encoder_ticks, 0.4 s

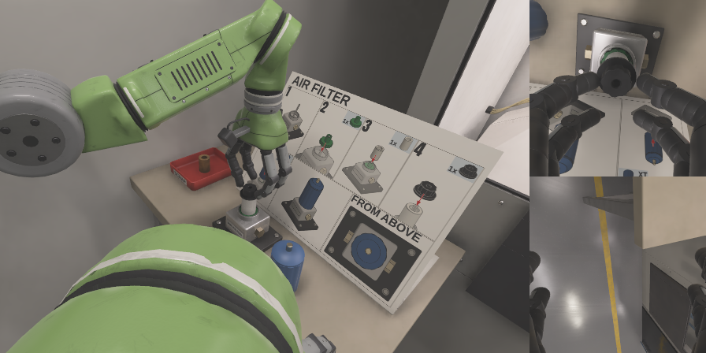R joints -13 -37 57 95 142 115 141, 442 -117 998, 34 8 -94, 92 21 34, 126, tips 18 -74 147, 18 74 147, -18 74 147, -18 -74 147. L joints 3 15 32 66 120 147 51, 567 225 1002, 0 0 -100, -40 91 0, 30, tips 18 23 146, 18 -23 147, -18 -23 147, -18 23 147. Torso joints 836. Base. Camera 360 -178 1338, 40 71 -58, 90 -43 8
1906,1625,2693,3125,3661,3359,3658,126,18,-74,147,18,74,147,-18,74,147,-18,-74,147,2084,2217,2411,2794,3417,3725,2628,30,18,23,146,18,-23,147,-18,-23,147,-18,23,147,836,0,0,2048

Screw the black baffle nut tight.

1906,1625,2693,3125,3661,3359,3657,126,18,-74,147,18,74,147,-18,74,147,-18,-74,147,2087,2223,2387,2820,3400,3740,2777,30,18,23,147,18,-24,147,-18,-23,146,-18,23,147,836,0,0,2048
